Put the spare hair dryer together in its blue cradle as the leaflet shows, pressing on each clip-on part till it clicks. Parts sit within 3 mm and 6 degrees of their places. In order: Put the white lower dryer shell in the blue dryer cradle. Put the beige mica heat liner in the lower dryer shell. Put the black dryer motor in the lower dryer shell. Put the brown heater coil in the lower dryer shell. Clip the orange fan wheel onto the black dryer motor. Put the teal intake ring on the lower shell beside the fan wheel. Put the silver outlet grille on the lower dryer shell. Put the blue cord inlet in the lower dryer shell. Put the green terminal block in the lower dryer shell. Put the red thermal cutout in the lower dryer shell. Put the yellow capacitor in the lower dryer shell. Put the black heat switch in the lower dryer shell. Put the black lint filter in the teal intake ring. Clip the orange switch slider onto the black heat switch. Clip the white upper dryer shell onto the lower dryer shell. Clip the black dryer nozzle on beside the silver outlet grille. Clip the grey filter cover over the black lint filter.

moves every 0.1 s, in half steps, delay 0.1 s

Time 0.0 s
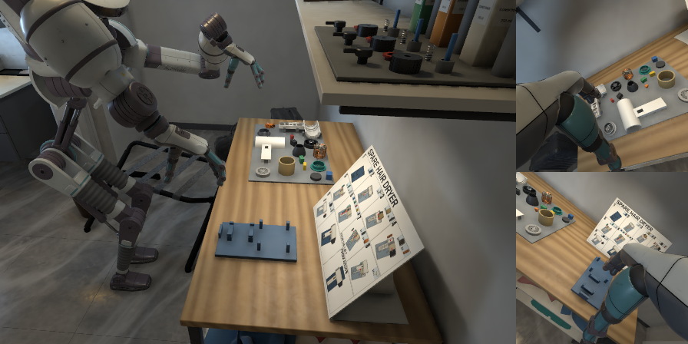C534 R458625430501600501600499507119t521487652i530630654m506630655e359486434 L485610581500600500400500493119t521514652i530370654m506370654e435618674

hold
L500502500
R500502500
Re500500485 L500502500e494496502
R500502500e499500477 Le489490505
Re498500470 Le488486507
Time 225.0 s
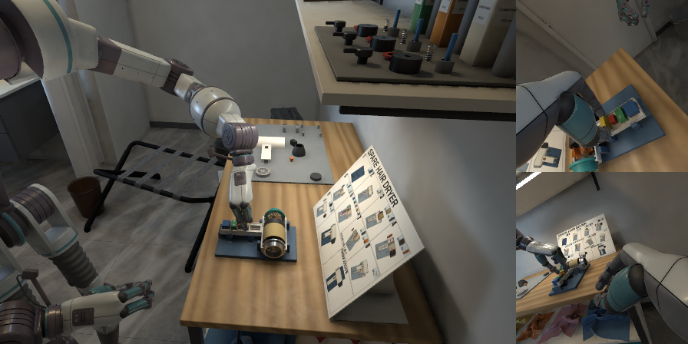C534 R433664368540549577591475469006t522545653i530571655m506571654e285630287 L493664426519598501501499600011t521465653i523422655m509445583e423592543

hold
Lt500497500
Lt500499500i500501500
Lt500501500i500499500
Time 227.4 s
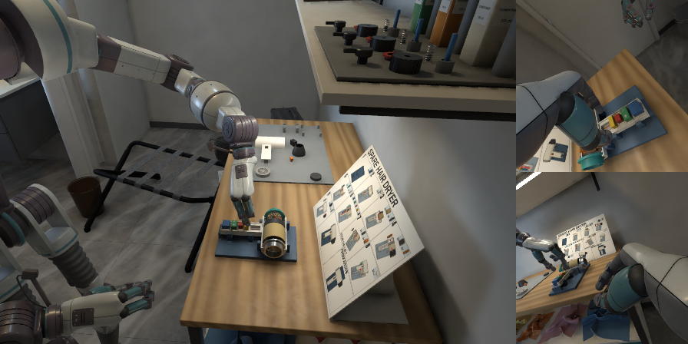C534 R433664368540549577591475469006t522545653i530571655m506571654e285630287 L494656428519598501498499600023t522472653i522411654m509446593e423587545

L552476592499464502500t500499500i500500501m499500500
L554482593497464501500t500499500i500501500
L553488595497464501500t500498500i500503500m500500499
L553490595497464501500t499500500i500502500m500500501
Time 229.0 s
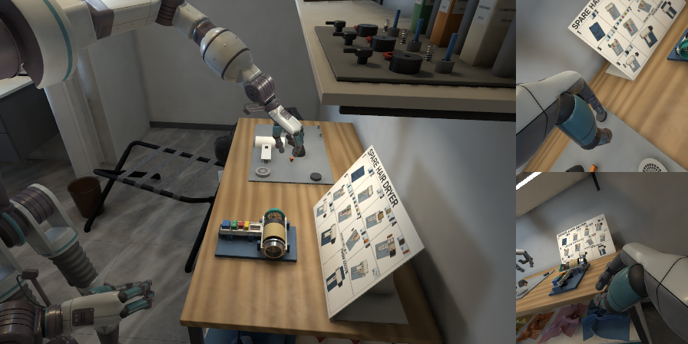C534 R433664368540549577591475469006t522545653i530571655m506571654e285630287 L530649509509599508411504545019t521469653i523414655m509446593e418531559

L498502608497464498500
L492502611497462498500
L484502609497462498500
L482504608497462498500
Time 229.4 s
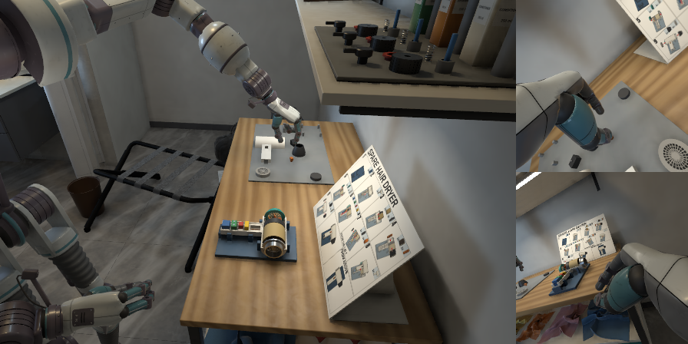C534 R433664368540549577592475469006t522545653i530571655m506571654e285630286 L530649532508599507402506520019t521469653i523415655m509446593e416524559

L484502605496462500500
L488502602496462500500
L499498599496462500500
L511496595496464502500
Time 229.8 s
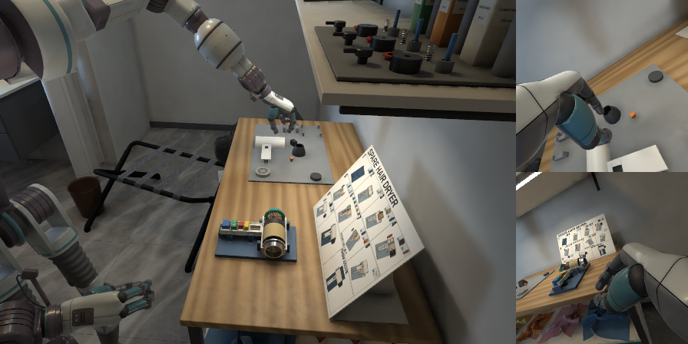C534 R433664368540549577592475469006t522545653i530571655m506571654e285630286 L527649554507600505401507492019t521469653i523415655m509446593e411522561

L525494590495464504500
L535496586495464504500
L538500576495466504500
L536506564497472505500
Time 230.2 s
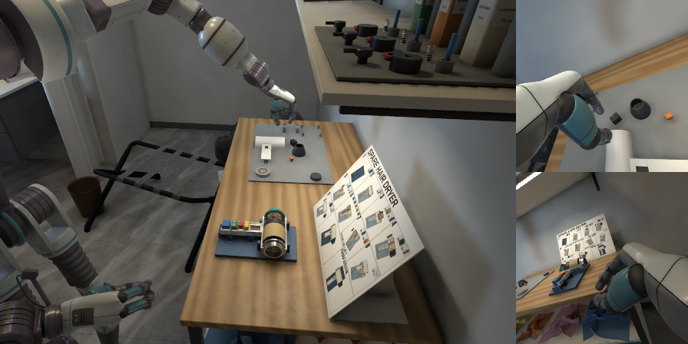C534 R433664368540549577591475469006t522545653i530571655m506571654e285630287 L532648576503600501407503463019t521469653i523415655m509446593e414527560

L529516545498480503500
L520522528499486502500
L511516513
hold
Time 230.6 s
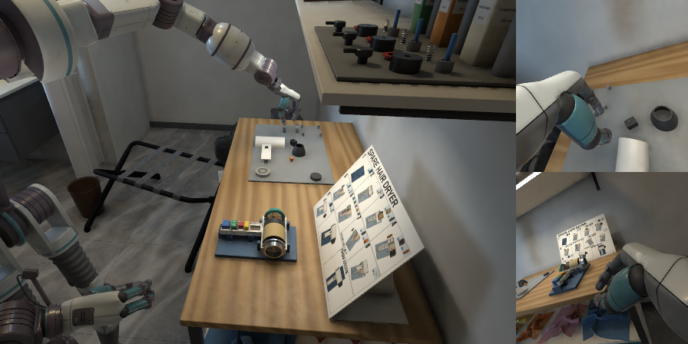C534 R433664368540549577592475469006t522545653i530571655m506571654e285630287 L536651584500600499413500451019t521469653i523415655m509446593e416536560

hold
L501500498
hold
hold
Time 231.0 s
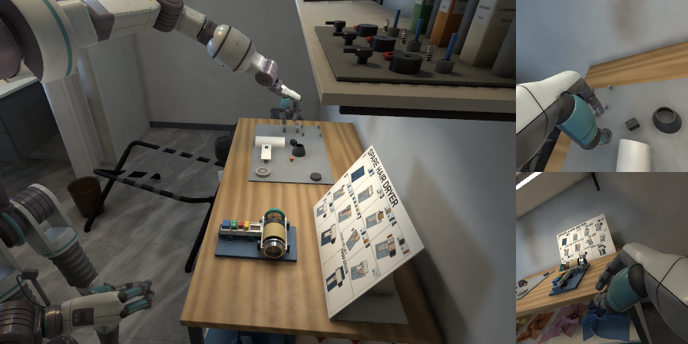C534 R433664368540549577591475469006t522545653i530571655m506571654e285630287 L537652584501600500413500450019t521469653i523415655m509446593e416538560

hold
hold
L507512488
L516528477
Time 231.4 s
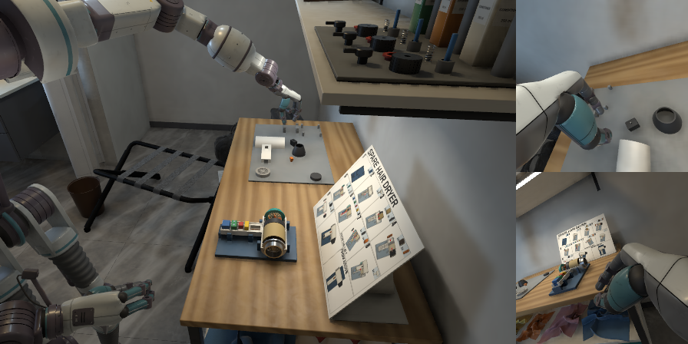C534 R433664368540549577591475469006t522545653i530571655m506571654e285630287 L537652585501600500413500450019t521469653i523415655m509446593e416538560

L523548465
L527558463
L523560469500500500500
L513556482
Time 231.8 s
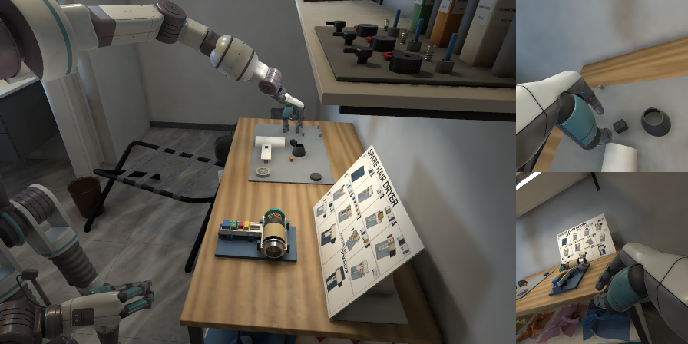C534 R433664368540549577591475469006t522545653i530571655m506571654e285630287 L542660578500600499413500450019t521469653i523415655m509446593e418549559

L506544494
L501534498
L499524502
L498520499
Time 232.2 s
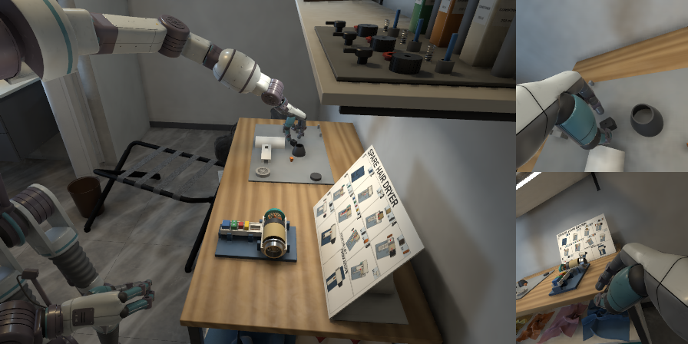C534 R433664368540549577591475469006t522545653i530571655m506571654e285630287 L543670576500600499413500450019t521469653i523415655m509446593e420560557

L500512500
hold
hold
Lt500498500i500502500
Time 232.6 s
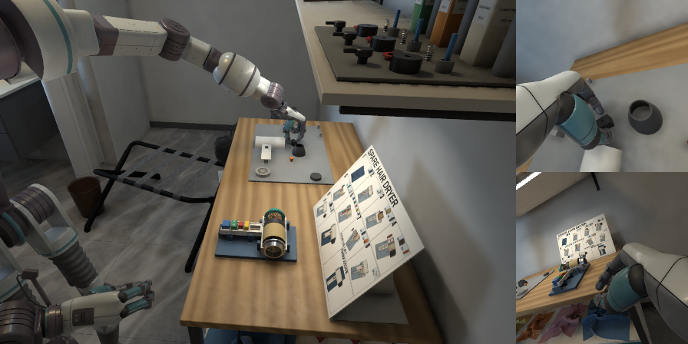C534 R433664368540549577591475469006t522545653i530571655m506571654e285630287 L543673576500600499413500450019t521469653i523415655m509446593e420562556

Lt500495500i500505500
Li501505500
Lt500496500i501506500
Lt500496500i501505500
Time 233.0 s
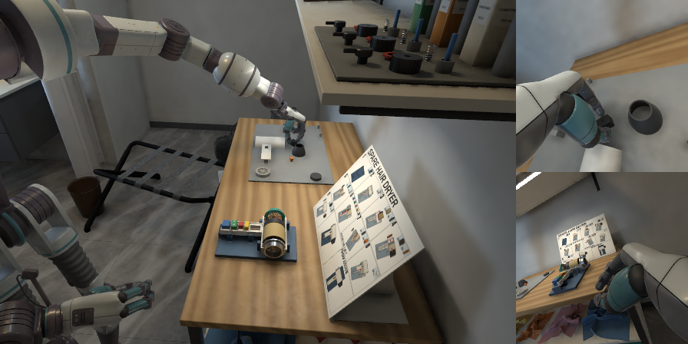C534 R433664368540549577591475469006t522545653i530571655m506571654e285630287 L543673576500600499413500450013t522466653i523418655m509446593e420562556

Li500505500
Lt499496500i500505500
Lt500496500i501505500
Lt500499499i500502499
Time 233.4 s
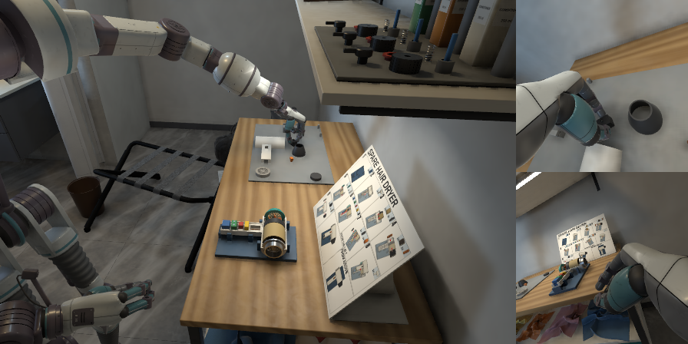C534 R433664368540549577591475469006t522545653i530571655m506571654e285630287 L543673576500600499413500450007t521462653i524424655m509446593e420562556

Lt501496499i501505498m500500497
L500500500m500501496
L500492500t501495499
L500484500m500500496
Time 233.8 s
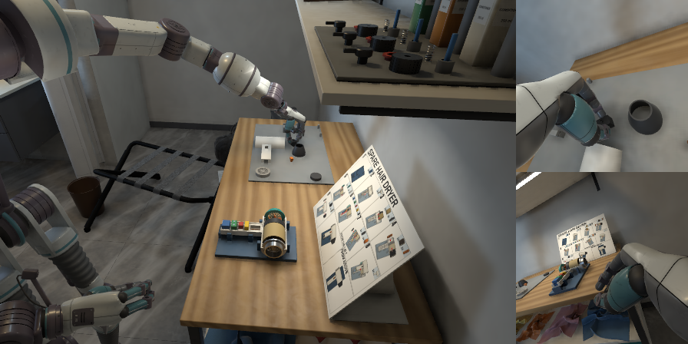C534 R433664368540549577591475469006t522545653i530571655m506571654e285630287 L543673576500600499413500450006t521462653i524425655m509446591e420562556

L500474500m500500496
L500470500m500500496
L500466500
L500470500m500499497
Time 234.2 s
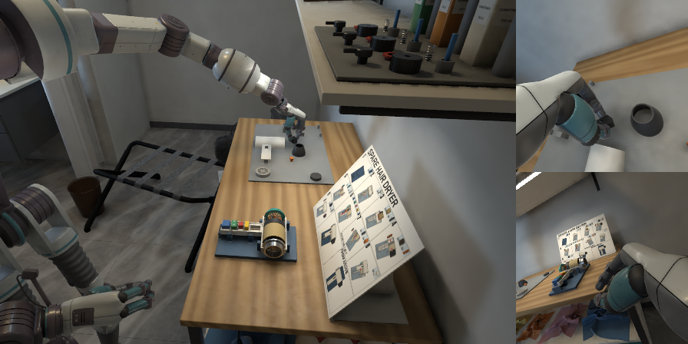C534 R433664368540549577591475469006t522545653i530571655m506571654e285630287 L543667576501600500413500450005t521462653i524425655m509446585e419557558

L500480500
hold
hold
hold
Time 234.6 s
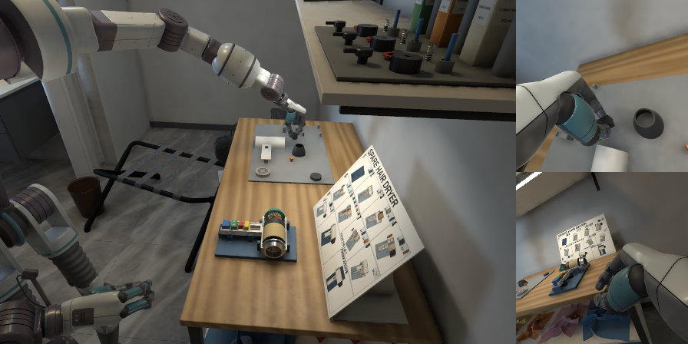C534 R433664368540549577591475469006t522545653i530571655m506571654e285630287 L543664576500600500413500450006t521462653i524425655m509445583e419554558

L497484489499504502500
L492468474499512502500
L484460453502522501500
L474466431502530501500
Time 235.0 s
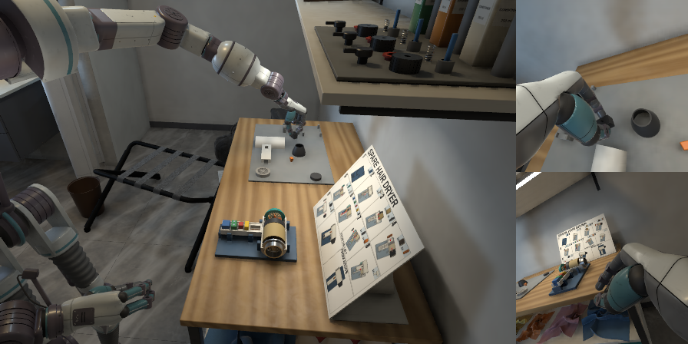C534 R433664368540549577591475469006t522545653i530571655m506571654e285630287 L543661573500600499411499454006t521462653i524425655m509445583e418550559

L469474419501536503500
L468480413500538504500
L467488411498538503500
L470490410498540503500
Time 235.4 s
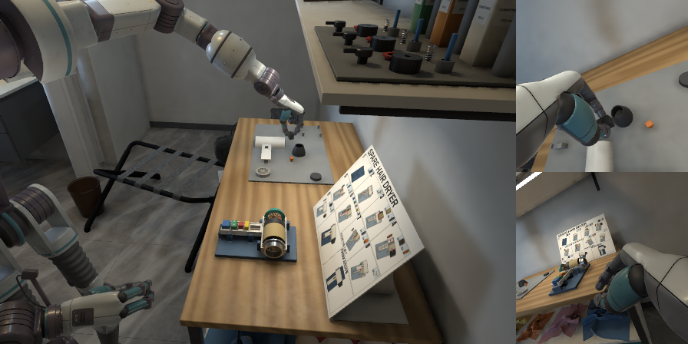C534 R433664368540549577591475469006t522545653i530571655m506571654e285630287 L536655557499600501403499476006t521462653i524425655m509445583e416537560

L468492409498540503500
L467494408499540502500
L468498406499538502500
L469502404498538503500
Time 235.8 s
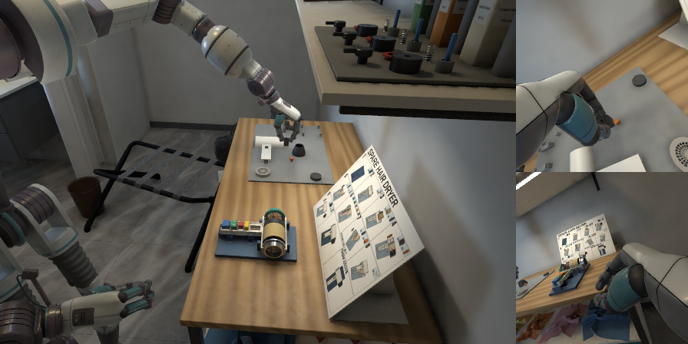C534 R433664368540549577591475469006t522545653i530571655m506571654e285630287 L530653539498600502400498505006t521462653i524425655m509445583e415530560

L468504402498540503500
L469504400497540501500
L471506396497540501500
L470508394497538501500
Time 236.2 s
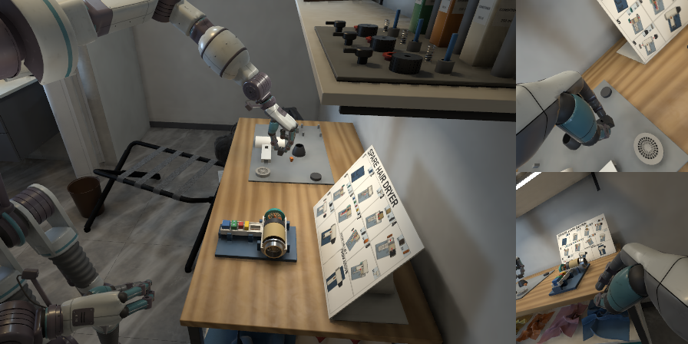C534 R433664368540549577591475469006t522545653i530571655m506571654e285630287 L524653518498600503406497533006t521462653i524425655m509445583e416529560

L471508392496538500500
L473506393496540500500
L473506393497540501500
L474502391498538499500
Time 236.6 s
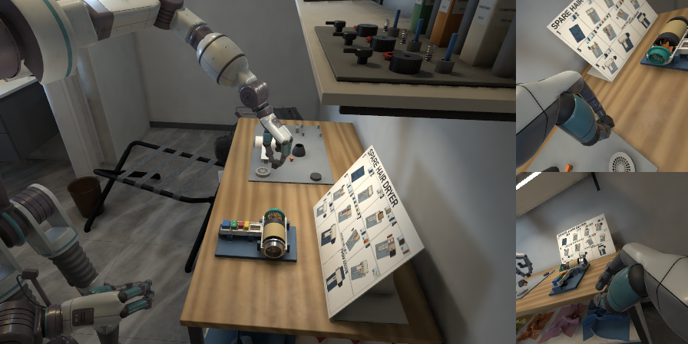C534 R433664368540549577591475469006t522545653i530571655m506571654e285630287 L517655496499600502419498558006t521462653i524425655m509445583e417537560

L473500393497538501500
L474498396497538501500
L473494397497540501500
L475490398497540501500
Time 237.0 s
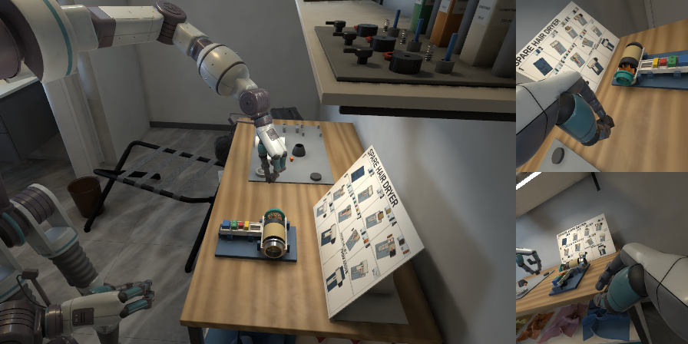C534 R433664368540549577591475469006t522545653i530571655m506571654e285630287 L512655474500600501438499578006t521462653i524425655m509445583e418550559

L475486398497538501500
L475486398500538500500t502495499e526572469
L475484401500538500500
L475484401499538502500
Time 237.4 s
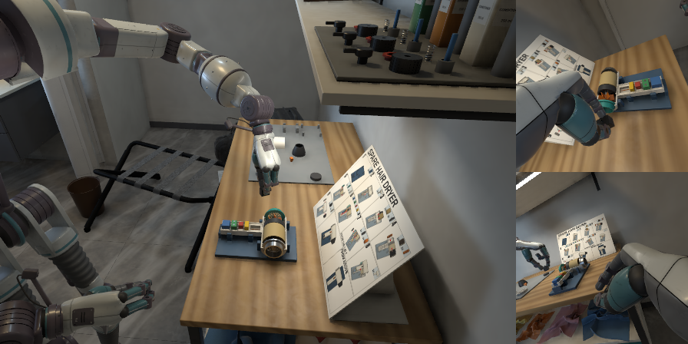C534 R433664368540549577591475469006t522545653i530571655m506571654e285630287 L506652452501600501463500593006t522462653i524425655m509445583e422566554

L473492405501538503500
L477496409500536500500
L484510430500528500500
L488528453501518503500
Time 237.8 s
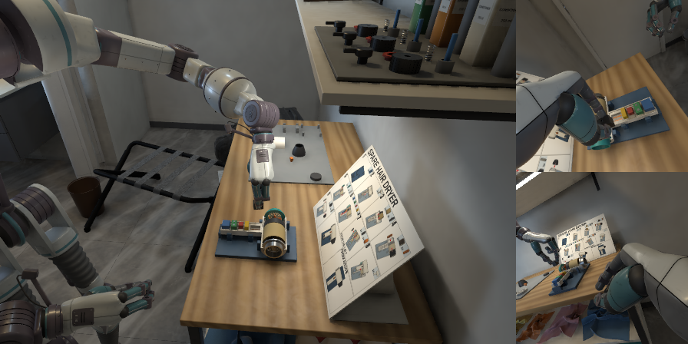C534 R433664368540549577591475469006t522545653i530571655m506571654e285630287 L501650432501600500490500599006t523462653i524425655m509445583e430581544

L494536478
L499536495500502500500
L500520500
hold
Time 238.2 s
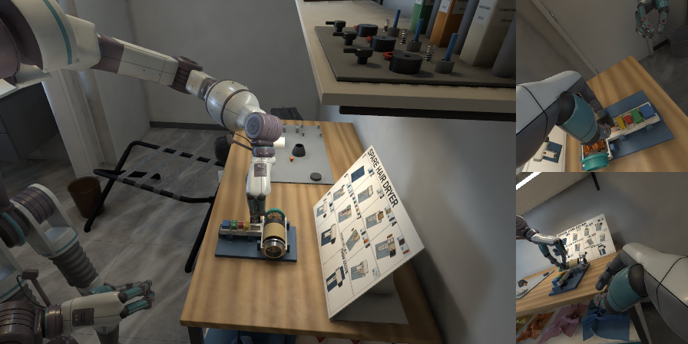C534 R433664368540549577591475469006t522545653i530571655m506571654e285630287 L500656426500600501498499600006t523462653i524425655m509445583e433588538

hold
hold
L500504500500506500500
L500506500499510502500
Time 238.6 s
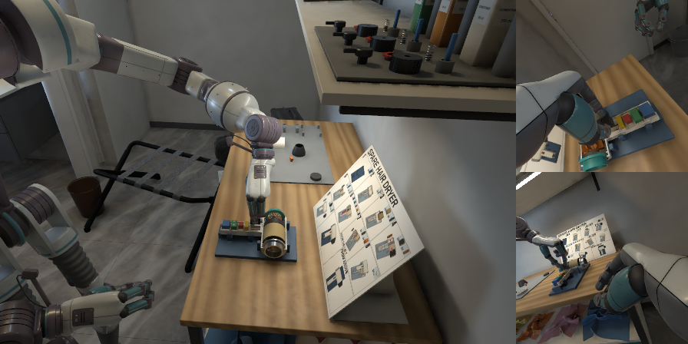C534 R433664368540549577591475469006t522545653i530571655m506571654e285630287 L500657426500600501498499600006t523462653i524425655m509445583e432589538

L500506500499510502500
L501506498502508501500
L501508498502506501500
L500512500
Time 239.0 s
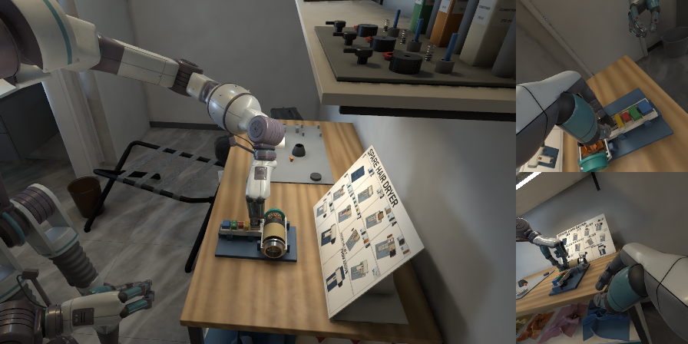C534 R433664368540549577591475469006t522545653i530571655m506571654e285630287 L500659426500600501506499600006t523462653i524425655m509445583e434591536

L499518502
L499522502
L500520500
L501516498
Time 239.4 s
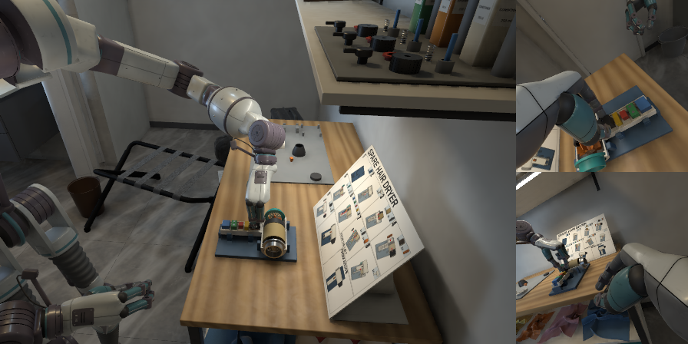C534 R433664368540549577591475469006t522545653i530571655m506571654e285630287 L500662426499600501506499600006t523462653i524425655m509445583e433592535

L500512500
hold
hold
hold
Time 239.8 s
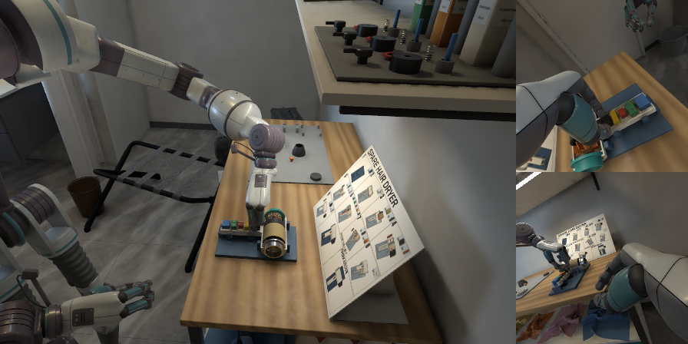C534 R433664368540549577591475469006t522545653i530571655m506571654e285630287 L500664426499600501506499600006t523461653i524425655m509445583e433593535

Lt500496499i500503499
Lt500499500i500501500
Lt500501500i500499500
hold
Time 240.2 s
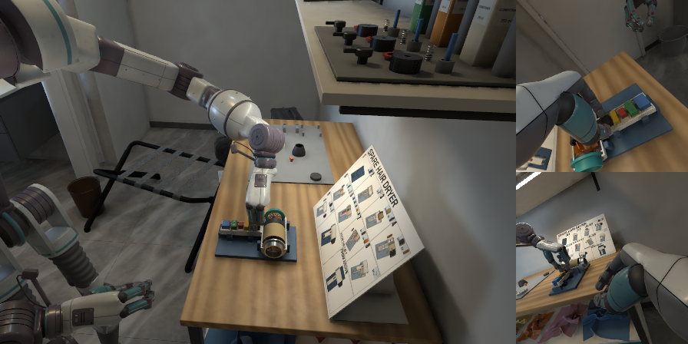C534 R433664368540549577591475469006t522545653i530571655m506571654e285630287 L500664426499600501506499600006t523461653i524424655m509445583e433593535

Lt500501500i500499500
Lt500501500i500499500
Lt500503500i499497500
Lt500507500i499493500m500500503
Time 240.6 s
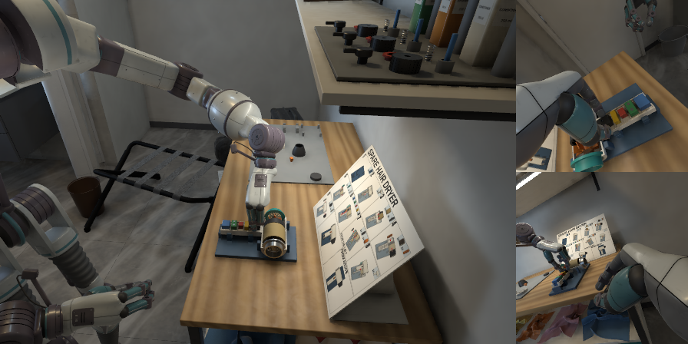C534 R433664368540549577591475469006t522545653i530571655m506571654e285630287 L500664426499600501506499600009t522463653i524423655m509445583e433593535

Lt500506500i499493500m500501506
Lt499504500m500500506
Lt499501500m500500506
Lm500500503
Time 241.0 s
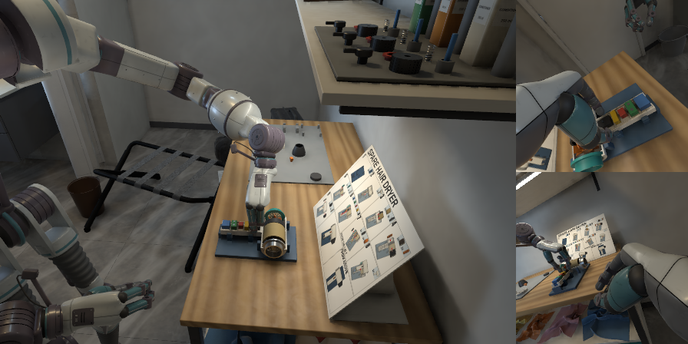C534 R433664368540549577591475469006t522545653i530571655m506571654e285630287 L500664426499600501506499600018t522469653i523416655m509446588e433593535

Li500499500m500500503
hold
hold
hold
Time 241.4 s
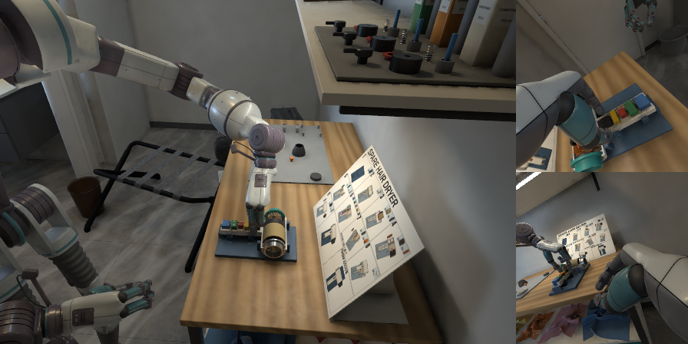C534 R433664368540549577591475469006t522545653i530571655m506571654e285630287 L500664426499600501506499600019t521469653i523415655m509446592e433593535

L500498500
L500486500
L500468500
L500450500
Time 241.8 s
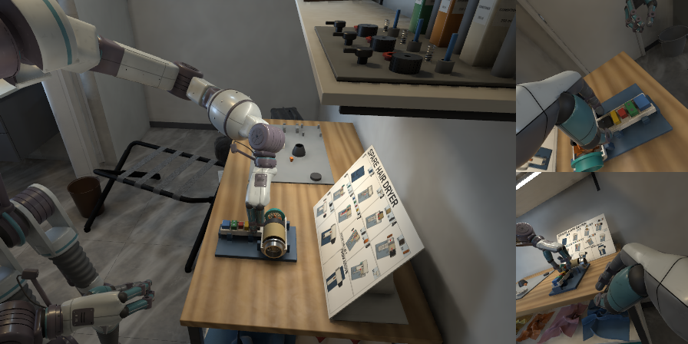C534 R433664368540549577591475469006t522545653i530571655m506571654e285630287 L500663426499600501506499600019t521469653i523414655m509446592e433592535

L498440499
L500440500
L500450500
L500472500
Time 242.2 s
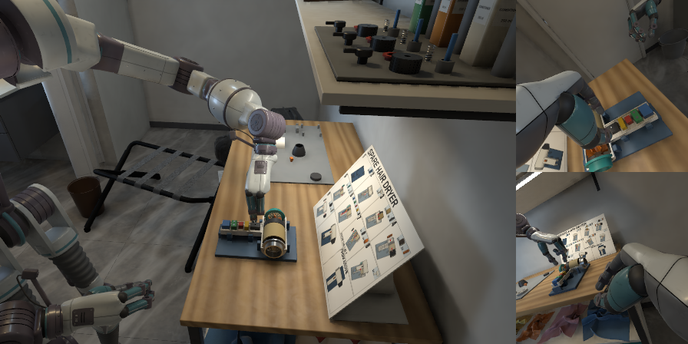C534 R433664368540549577591475469006t522545653i530571655m506571654e285630287 L500650426500600501506499600019t521469653i523414655m509446592e434587537

hold
L500500500
hold
hold
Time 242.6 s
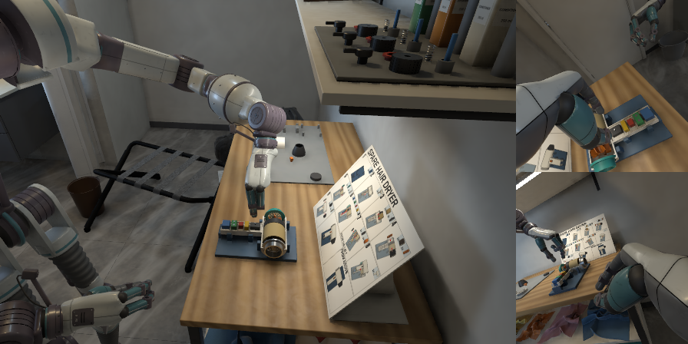C534 R433664368540549577591475469006t522545653i530571655m506571654e285630287 L500648426500600501506499600019t521469653i523414655m509446592e435587537

Lt500505501i499494501
Lt500518502i499482502
Lt500531501i499467500
Lt501534499i500467498
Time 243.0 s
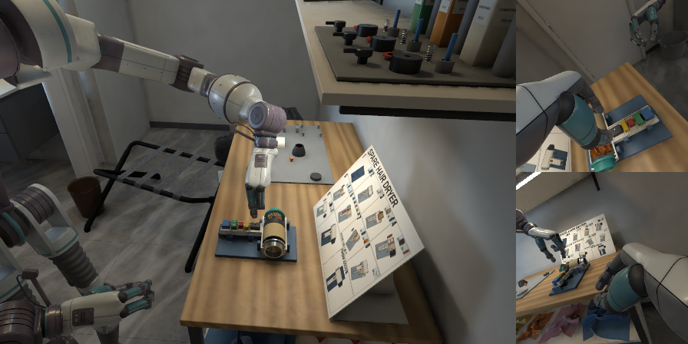C534 R433664368540549577591475469006t522545653i530571655m506571654e285630287 L500648426499600501506499600036t521480655i522402657m509446592e435587537

Lt501524498i500477497
Lt500516497i500488497
hold
hold
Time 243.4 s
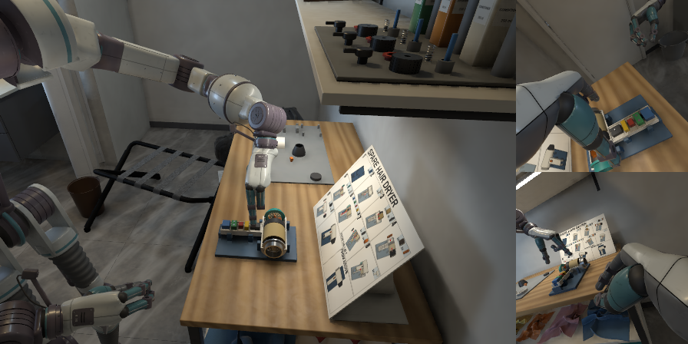C534 R433664368540549577591475469006t522545653i530571655m506571654e285630287 L500648426499600501506499600079t522510653i522374654m509446592e435587537

hold
L506484506501498498500t500495501i500501500
L516470516502494497500t500491501i500505501
L534468537505486491500t500489501i500507501
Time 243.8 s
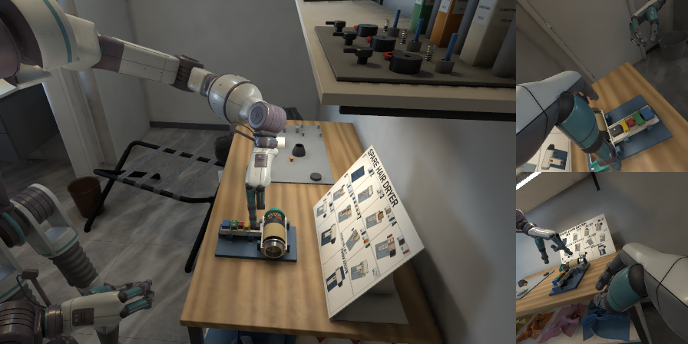C534 R433664368540549577592475469006t522545653i530571655m506571654e285630287 L500647426500600501506499600083t522513652i522372653m509446592e435586538

L548480557507478488500t500489500i500507500e489456531
L561490574508474484500t499489500i499506499
L565498578509472482500t500489500i500506498
L564506580509472482500t500490500i500507499
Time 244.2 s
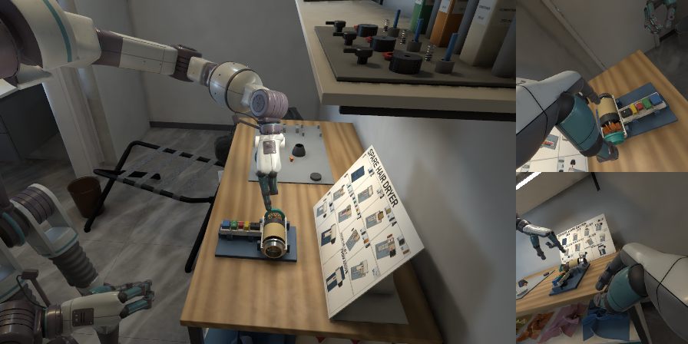C534 R433664368540549577591475469006t522545653i530571655m506571654e285630287 L510642437507600506491494599063t522498653i522385656m509446592e432578543

L564508580509472482500t500490496i500508500
L562510584510470480500t501489488i500510496
L559512584510470480500t502491487i501510491
L555510587508470479500t500500497
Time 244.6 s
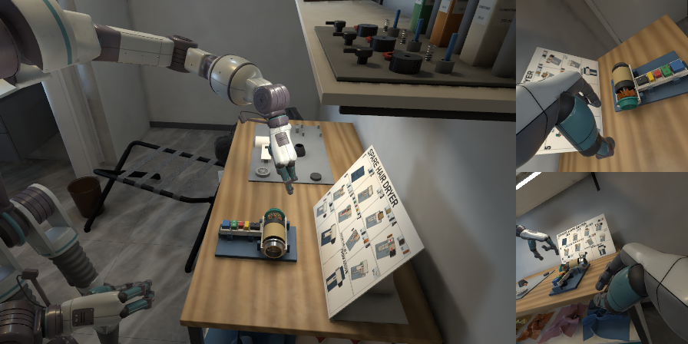C534 R433664368540549577591475469006t522545653i530571655m506571654e285630287 L524644455517597515469490595043t522484649i522395654m509446592e428571548

L554510588506470478500t500500498i501504492
L554510588506470478500t499498495i500501494
L554512588508468479500t499498496i500502496
L554512588510468480500t500499498
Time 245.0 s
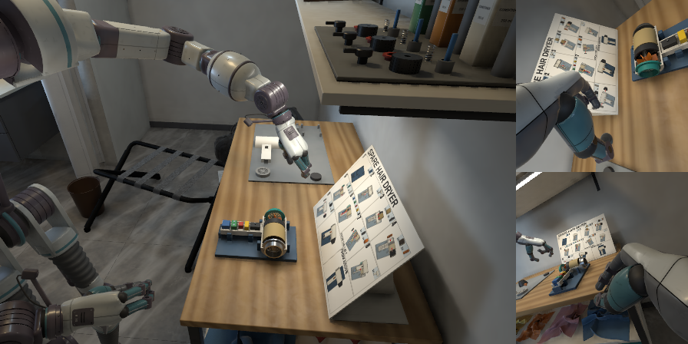C534 R433664368540549577591475469006t522545653i530571655m506571654e285630286 L536646474526593525448492585036t523481641i523403643m509446592e425566553

L555512587509468482500
L558514586509468482500t501500500
L557516583508468484500
L549520574507472485500
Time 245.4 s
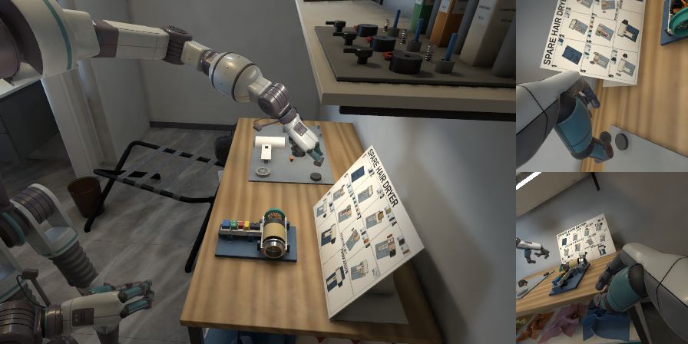C534 R433664368540549577591475469006t522545653i530571655m506571654e285630287 L550648495530587538427496568034t523480639i523404641m509446592e423568553

L543522561505476487500
L530526544506482490500
L519528527504488493500
L508518514
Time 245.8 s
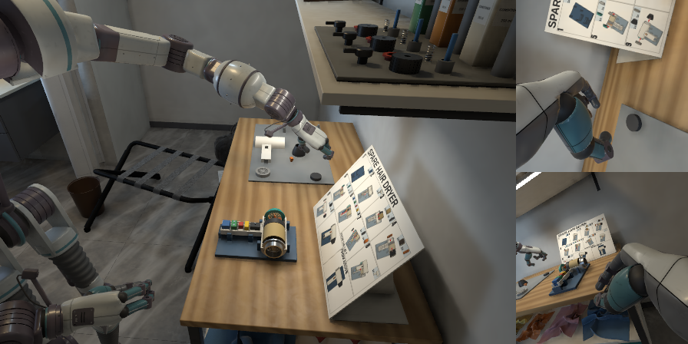C534 R433664368540549577592475469006t522545653i530571655m506571654e285630287 L557652506530584545417499556034t523480639i523404641m509446592e424573551

L502508504
hold
hold
L503520502
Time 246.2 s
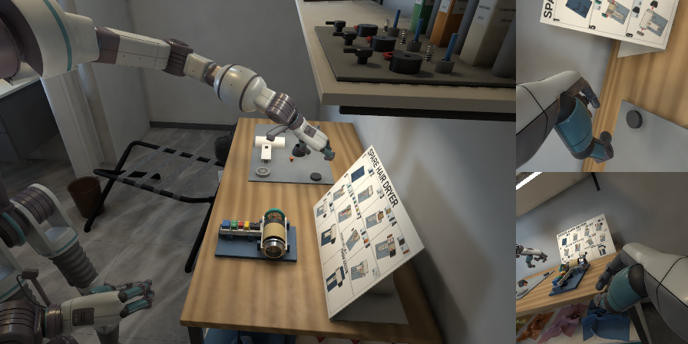C534 R433664368540549577591475469006t522545653i530571655m506571654e285630287 L558654508530583546416500554034t523480639i523404641m509446592e424576550

L508542502499500497500
L510566503
L511576504498500496500
L510572503e503542479
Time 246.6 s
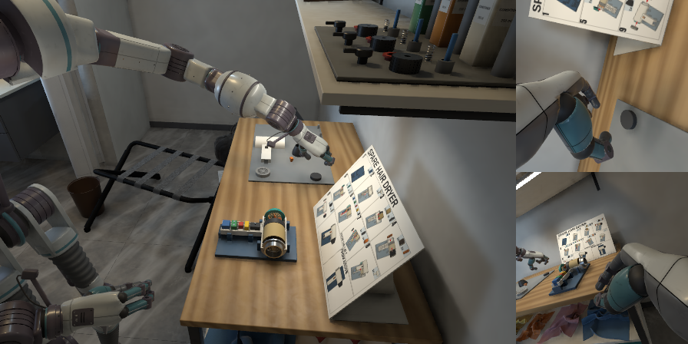C534 R433664368540549577591475469006t522545653i530571655m506571654e285630287 L560662509531583546416501554034t523480639i523404641m509446592e424581547

L503560502
L500542500
L498534499
L500524500
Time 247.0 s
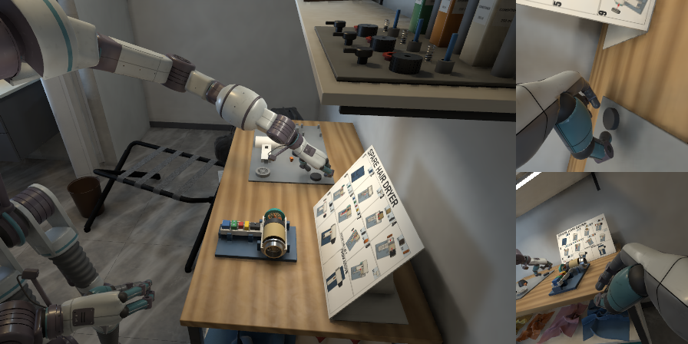C534 R433664368540549577591475469006t522545653i530571655m506571654e285630287 L561675509532584545416503554034t523480639i523404641m509446592e425589543

L500518500
L500510500
hold
hold
